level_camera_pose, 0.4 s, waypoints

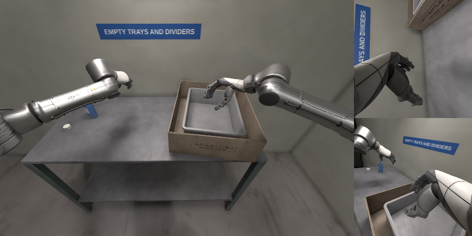R 151 346 507, -48 88 1, -44 -26 86, 54, tips 13 16 134, 25 86 135, 6 85 135, -11 86 131. L -310 383 678, -51 74 45, -69 -3 -73, 89, tips 10 2 134, 25 -103 136, 6 -104 135, -11 -105 131. Camera 604, 0 66 75, 100 0 0
R538586377452588501456474586054t500500500i500500500m500500500r500500500 L423596419449574545431497427089t500500500i500500500m500500500r500500500

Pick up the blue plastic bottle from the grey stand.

R522586367429570498485487598054 L389603419434566535453499412089i500501500m500501500r500499500
